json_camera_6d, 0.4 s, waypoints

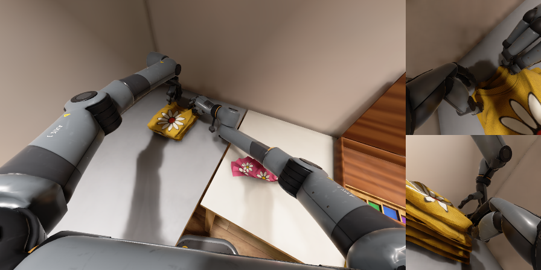R -56 -132 776, -55 9 83, -54 -79 -28, 1, tips 17 39 123, 24 56 124, 6 57 125, -13 51 121. L -155 -186 805, -18 77 61, -43 50 -76, 53, tips 17 -14 124, 27 -82 125, 6 -83 125, -16 -83 121. Base. Camera 1372, 0 -63 -78
{"right": {"position": [-0.056, -0.132, 0.776], "rotation": [-0.631, 0.604, -0.487, -0.542, -0.792, -0.279], "gripper": 0.001, "thumb": [0.017, 0.039, 0.123], "index": [0.024, 0.056, 0.124], "middle": [0.006, 0.057, 0.125], "ring": [-0.013, 0.051, 0.121]}, "left": {"position": [-0.155, -0.186, 0.805], "rotation": [0.888, 0.393, -0.241, -0.425, 0.497, -0.756], "gripper": 0.053, "thumb": [0.017, -0.014, 0.124], "index": [0.027, -0.082, 0.125], "middle": [0.006, -0.083, 0.125], "ring": [-0.016, -0.083, 0.121]}, "base": [0.000, 0.000, 0.000]}

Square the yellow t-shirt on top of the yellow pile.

{"right": {"position": [-0.054, -0.131, 0.775], "rotation": [-0.631, 0.604, -0.487, -0.543, -0.792, -0.279], "gripper": 0.000, "thumb": [0.018, 0.050, 0.119], "index": [0.023, 0.049, 0.122], "middle": [0.006, 0.054, 0.123], "ring": [-0.013, 0.051, 0.121]}, "left": {"position": [-0.157, -0.182, 0.807], "rotation": [0.887, 0.394, -0.240, -0.425, 0.496, -0.758], "gripper": 0.056, "thumb": [0.017, -0.010, 0.124], "index": [0.027, -0.082, 0.125], "middle": [0.006, -0.083, 0.125], "ring": [-0.016, -0.084, 0.121]}, "base": [0.000, 0.000, 0.000]}
